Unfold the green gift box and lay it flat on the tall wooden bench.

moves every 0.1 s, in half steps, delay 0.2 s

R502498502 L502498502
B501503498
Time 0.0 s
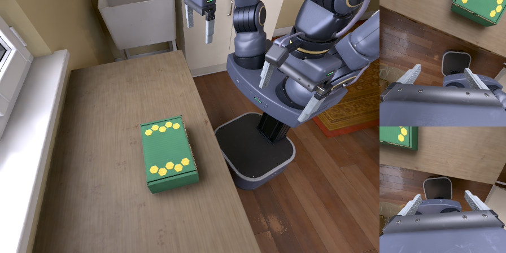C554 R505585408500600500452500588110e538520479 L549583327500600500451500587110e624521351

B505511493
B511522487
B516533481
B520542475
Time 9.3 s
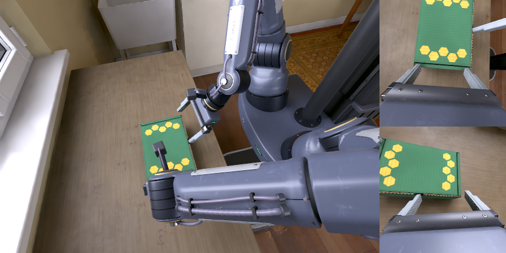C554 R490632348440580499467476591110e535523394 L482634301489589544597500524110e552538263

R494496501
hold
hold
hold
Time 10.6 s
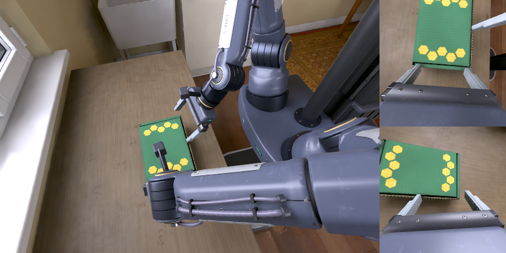C554 R488629348446584501465477591110e535522398 L482634301489589544597500524110e552538262

R500484500503500488500
R500486502503500488500
R498486502503500488500
R500490500
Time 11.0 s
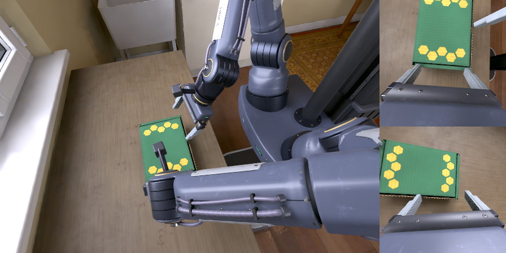C554 R488626347453588503463478590110e534522401 L482634301489589544597500524110e552538262

R502496500500500498500
hold
hold
R506506501500504492500
R510516502502508484500
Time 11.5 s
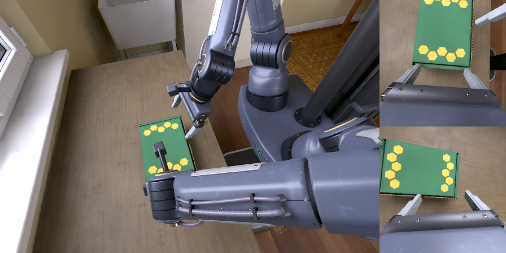C554 R487625347456590503462478590110e534522402 L482634301489589544597500524110e552538262

R512520503502510482500
R512518501500510484500
R508516502500506490500
R504514501
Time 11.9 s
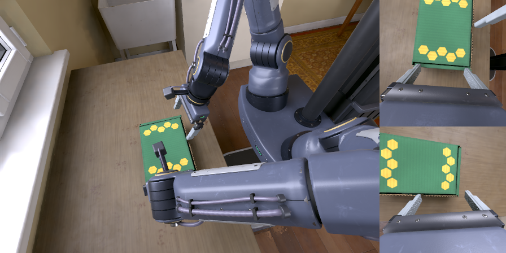C554 R489628348467594506466482592110e530524401 L482634301489589544597500524110e552538262

R502512500
R502508500
R502508500
R502508500
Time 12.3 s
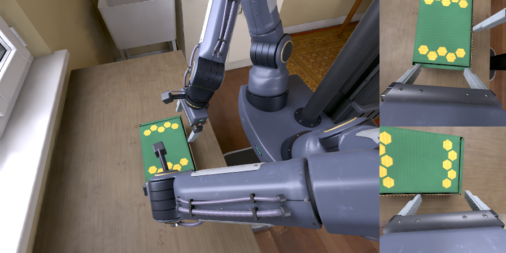C554 R490631348470595507467482593110e529525399 L482634301489589544597500524110e552538262

hold
hold
hold
R496498501
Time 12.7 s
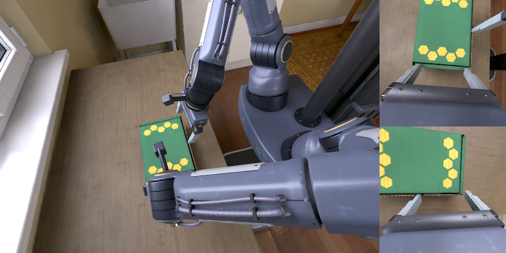C554 R490633348470595507467482593110e528525398 L482634301489589544597500524110e552538262

R494500501
R492500500
R492498498
R492498498
R492498500
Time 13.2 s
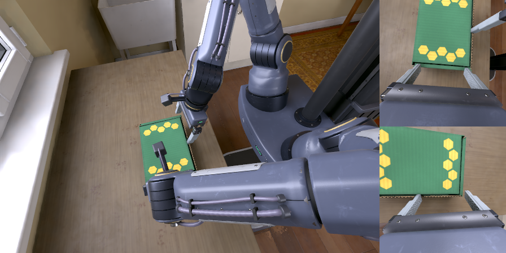C554 R489633348470595507466482592110e527526398 L482634301489589544597500524110e552538262

hold
hold
hold
L503508503
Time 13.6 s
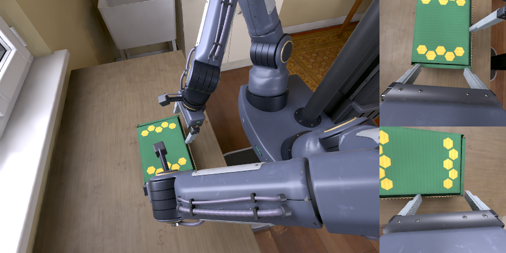C554 R487633347470595507466482592110e527526398 L482634301488589544597501524110e552538262

R500496500 L501508504
R500494500
R500494500
R500494500
R500494500
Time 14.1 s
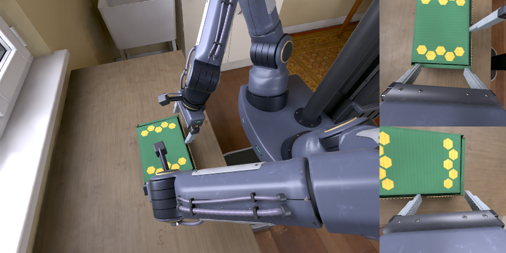C554 R487632347470595507466482592110e527526398 L482634301488589544597501524110e552538263

R500492500
L503508503
R502496502
hold
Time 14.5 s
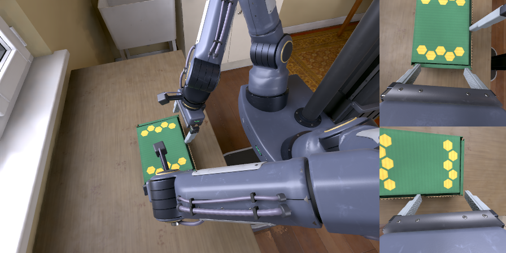C554 R487631347470595507467482593110e528525399 L482634301488589544597501524110e552538263

hold
hold
R498498500500492498500 L502502502487500493500
R496498501501484496500 L501494504476498490500
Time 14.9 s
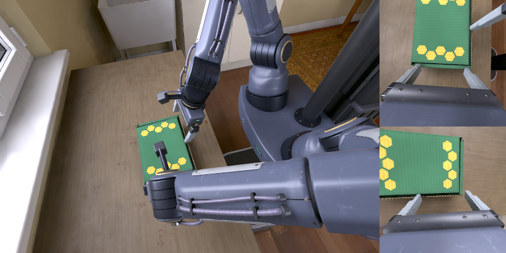C554 R487630347470595507467482593110e528525399 L482634301488589544597501524110e552538263

R493498503501480496500 L501494504472498489500
R494496501501478496500 L501494504471498491500
R496496501503478497500 L500494502471498493500
R496498501503482497500 L498496502473498494500
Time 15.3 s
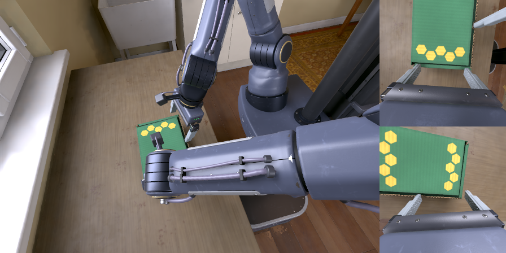C554 R486630347472596504453483587110e527526402 L482634301494596526597500526110e549534271

R498504502500488498500 L498504502482498496500
R500510500 L500510500
R502510498 L502510498
R502508500 L502514500
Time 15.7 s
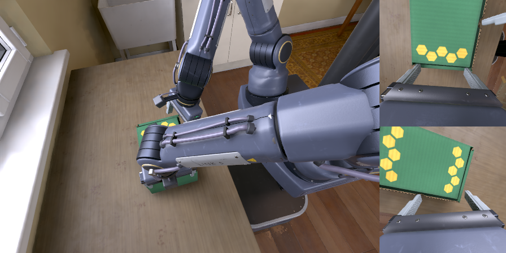C554 R485631347473596502445483582110e525526402 L481634302496599513596500527110e547533277

R502506500 L502516500
R500506500 L502520500
hold
hold
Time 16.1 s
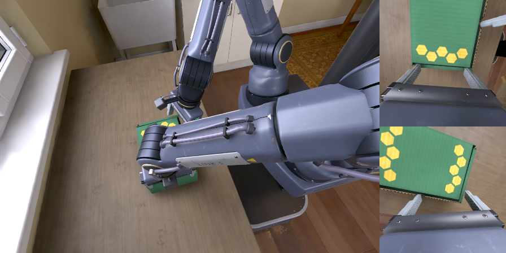C554 R485633347473596502445483582110e525527401 L481634302496599514596500527110e546533277

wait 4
R500498498
hold
hold
hold
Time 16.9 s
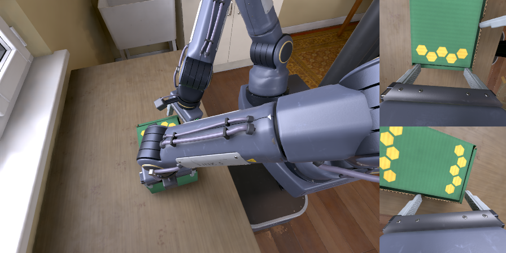C554 R485633347473596502445483582110e524527401 L481634302496599514596500527110e546534277

R496500499
R492500500
R490498500
R490498500
R488498497
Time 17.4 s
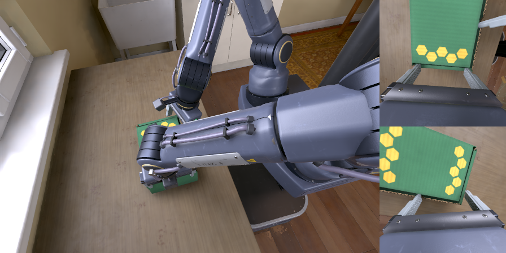C554 R484633347473596502445483582110e524527401 L481634302496599514596500527110e546534277

R488498497
hold
hold
hold
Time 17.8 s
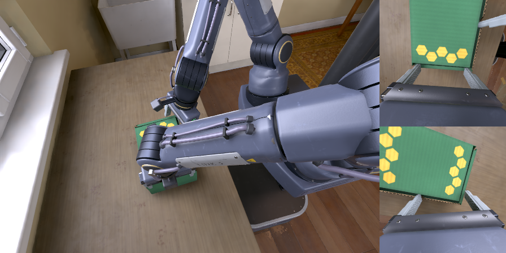C554 R483633347474597502444483581110e523528401 L480634302496599514596500528110e546534277

R494496499500504502500
R495496497500504500500
R495494497
R495494497498502498500
R495492497
R495492497500504498500
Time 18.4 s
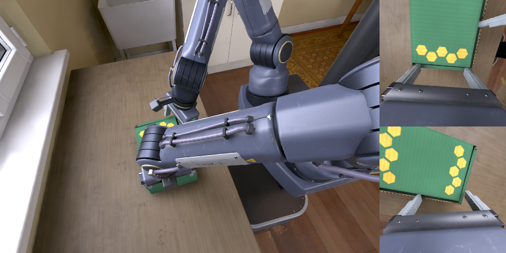C554 R483632347476597503444483581110e523528401 L480634302496599514596500529110e546534277

R495492497500504498500
R495492497
hold
hold
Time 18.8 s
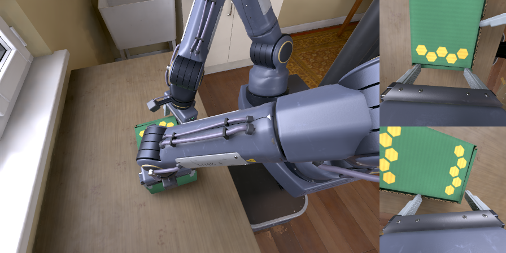C554 R483631346479598504443484581110e522529401 L480634302496599514596500529110e546534277

hold
R495492497500502498500
R495488497502502492500
R493484496502504490500
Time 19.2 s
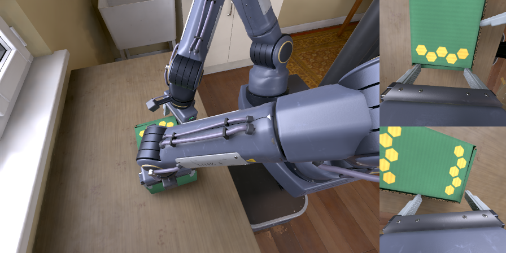C554 R483630346480598505443484581110e522529401 L480634302496599514596500529110e546534277

R493484496502504490500
R493482496502504490500
R492482498503504488500
R492482498503504488500
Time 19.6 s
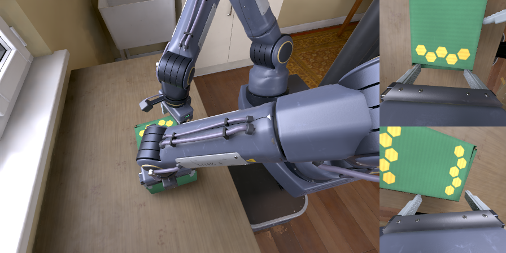C554 R482627346490599508442487580110e520530401 L480634302496599514596500529110e546534277

R491480496503502486500
R491478496503502486500
R493480496503504486500
R493482496503504488500
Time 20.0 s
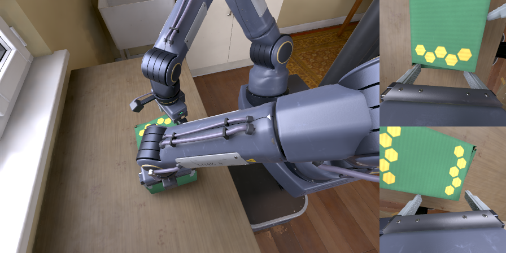C554 R481623346502599511440492580110e516532400 L480634302496599514596500529110e546534277

R491482496503502488500
R491482496503502486500
R493482496503502486500
R493484496503502488500
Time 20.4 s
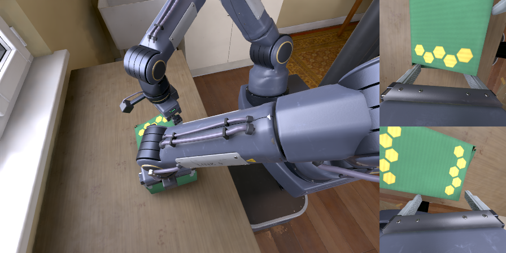C554 R479619346513598514440496580110e513535398 L480634302496599514596500529110e546534277

R493484496505502489500
R493488496504504491500
R494490499502502492500
R498492502501500496500
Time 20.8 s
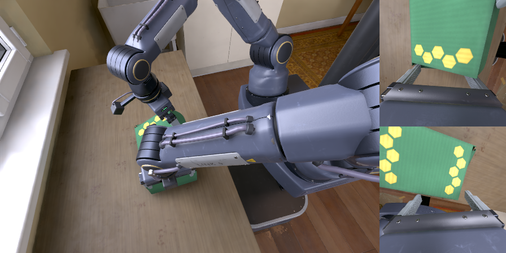C554 R478616345522596517440499580110e510538395 L480634302496599514596500529110e546534277

R500498500
hold
hold
R499492504494500501491 L506518499504504501500
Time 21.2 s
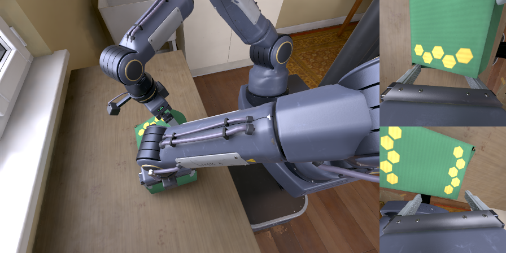C554 R477616345524595518440500580110e509539394 L480634302496599514596500529110e547533277

R498484508488498499482 L506518499510502502500
R499482512484498500500 L506518501514502503500
R499482512480498499473 L503516503518502504500
R498482516480498499500 L503514503520500504500
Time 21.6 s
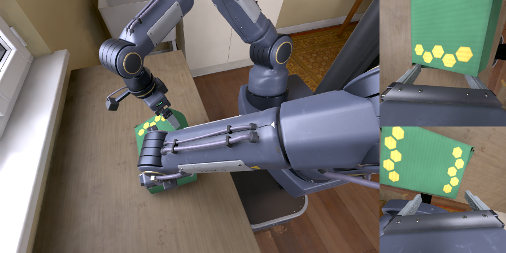C554 R477613346524597510440506580096e511537399 L480634302494598520596500528110e548534274

R498482516477496501491 L503514503520500504500
R500484516475496501500 L503512503520500504500
R501486521473496500491 L503510503520500504500
R503488523473496500500 L502510502516498504500
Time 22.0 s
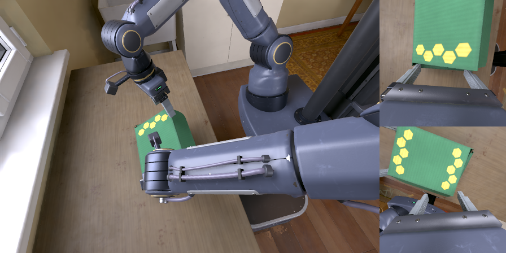C554 R476610350524597494438520576074e514535409 L480634302490593535596500528110e550536267

R503488523473496500491 L502508502512498503500
R503492525471496500500
R503496525469496499491
R504500526467496499500
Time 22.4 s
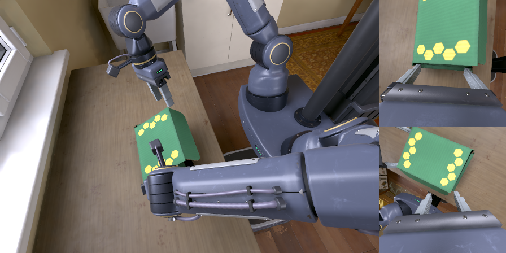C554 R476607354524594475436535568056e519533420 L480634302487589543596500529110e551538263

R504504526467496501491
R504506526467496501500
R507506524469494499491
R507510524469494499500
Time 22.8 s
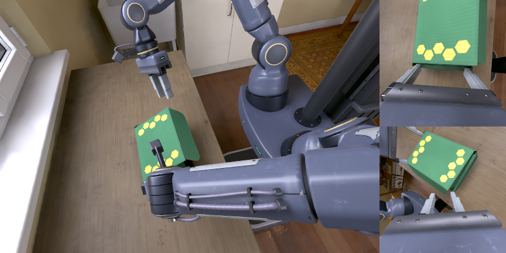C554 R477608360526585454434550555038e523533430 L480634302487589543596500529110e551538263

R507512522467496501491e502522546
R508514520467496501500
R506518518467494501500
R507518514467494499500
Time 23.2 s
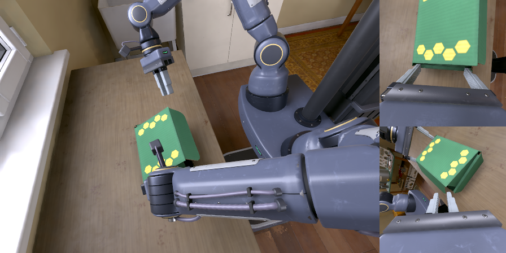C554 R478611365528571436432562539020e524537439 L480634302487589543596500529110e551538263

R509518514467496499500
R509518512469496499500
R509520506471496500500
R508522502471496500500
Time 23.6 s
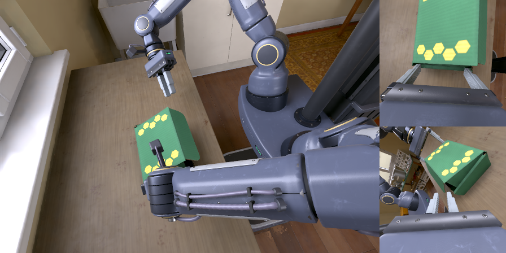C554 R480615368531554422431569521020e521545447 L480634302487589543596500529110e551538263

R508520500471496500500
R507520497473496500500
R506518493473496500500
R506518491475496501500
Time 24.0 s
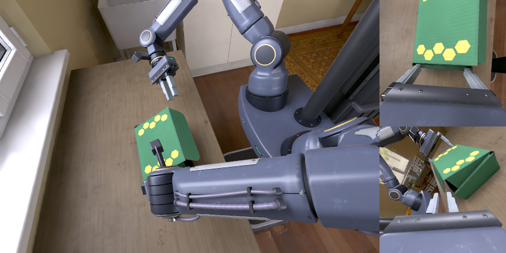C554 R481620368534536413431572503020e517556454 L480634302487589543596500529110e551538263

R506516491477496501500
R507514489479496501500
R505514487480498499500
R503512486482498500500
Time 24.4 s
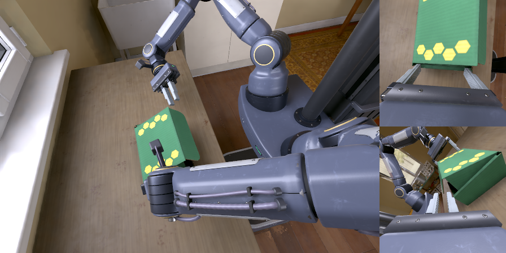C554 R482623366536520409431571488020e512567458 L480634302487589543596500529110e551538263

R503508488485498501500
R504504493492498500500
hold
hold
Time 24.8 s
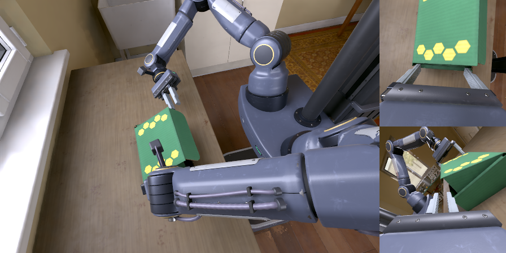C554 R482626364538510408431569479020e509575459 L480634302487589543596500529110e551538263

hold
R508500481500500498500
R515500462501500496500
R518502457
R517502461502500498500
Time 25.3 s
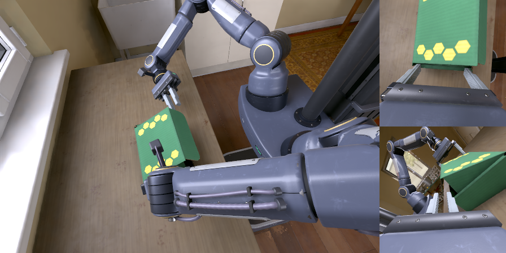C554 R483626361538509408432570479020e508575458 L480634302487589543596500529110e551538263

R516502467503500497500
R513500470
R512500472500500498500
R512500476
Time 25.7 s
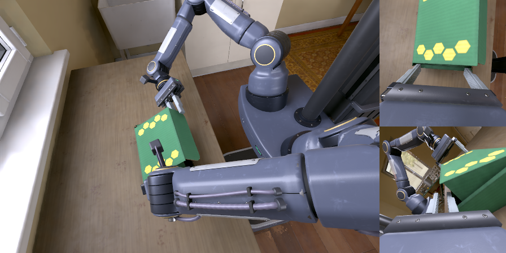C554 R487626353538510408434572480020e505576455 L480634302487589543596500529110e551538263

R507500485
hold
hold
R502498500500500500495
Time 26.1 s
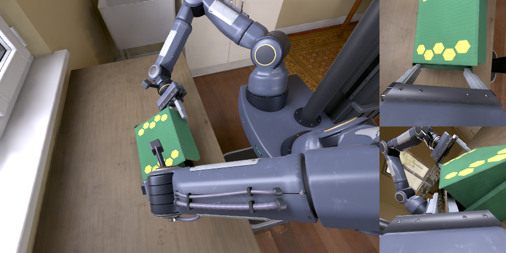C554 R488626349538510408434572480020e504577454 L480634302487589543596500529110e551538263

hold
hold
hold
R502500500500500500495
hold
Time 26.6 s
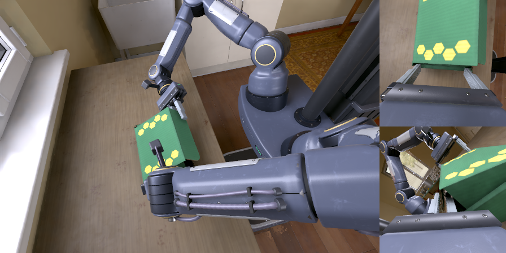C554 R488626349539510408434573480015e504576454 L480634302487589543596500529110e551538263

R502500500500500500497
hold
R500498500500500500497
hold
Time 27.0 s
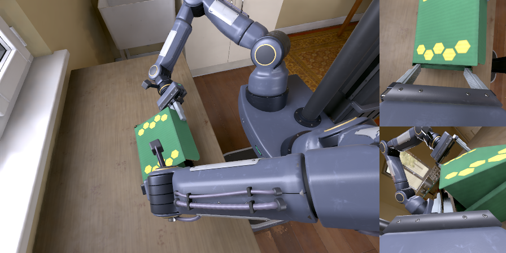C554 R488626349539509408434573480004e504577454 L480634302487589543596500529110e551538263

hold
L504508501502500500500
hold
R502500498500502500504
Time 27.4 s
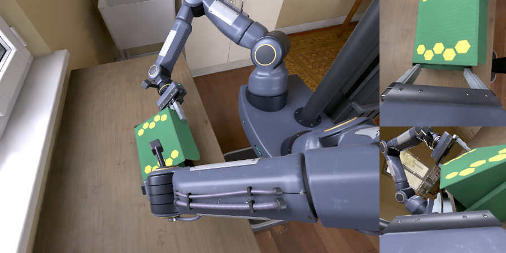C554 R488626349539510408434573480002e504576454 L480634302487589543596500529110e552538263

hold
hold
R500492498502502492500
R500486498504502484500
R498478500507502477500
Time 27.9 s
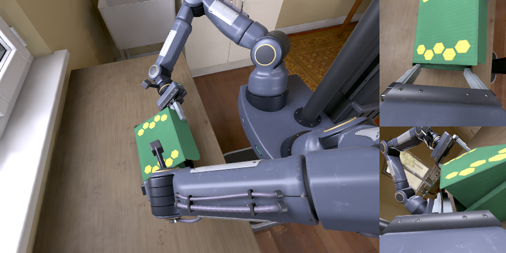C554 R488626349539510408435573480002e504576454 L480634302486589544596500529110e552538263

R498472500509502471500
R496470499509502467500
R496468499510502465500
R494466499510502465500
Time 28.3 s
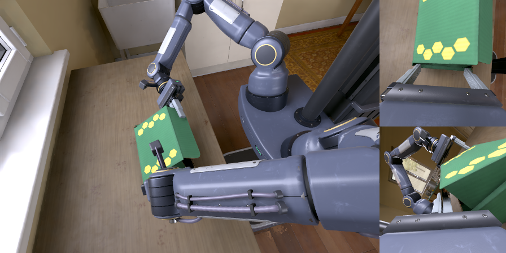C554 R488622349540508409449585485002e505571452 L480634302486589544596500529110e552538263

R494466499510502463500
R492466498510502463500
R491464496510502465500
R489466495510500465500
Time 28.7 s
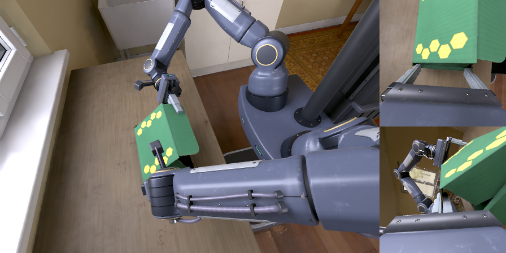C554 R487614348542504409474596492002e505566449 L480634302486589544596500529110e552538263

R487466495510500465500
R485468495510500465500
R485468495510500465500
R484470496510500465500
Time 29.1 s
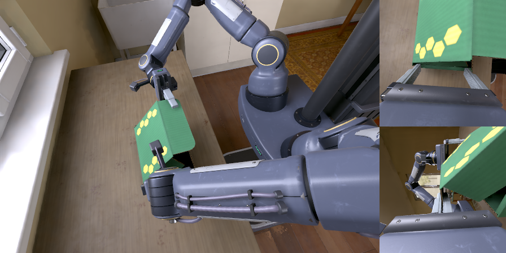C554 R484607347542500409501600500002e505563446 L480634302487589544596500529110e552538263

R482470496510500463500
R480470496510500465500
R479470493510500465500
R477472493510500465500
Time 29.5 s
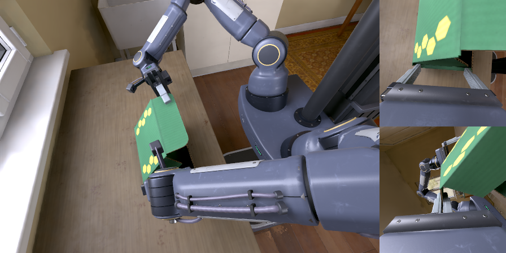C554 R479601346542496409527596508002e504560443 L480634302486589544596500529110e552538263

R477474493510500465500
R475476492510500465500
R474476490510500465500
R475478492509500467500
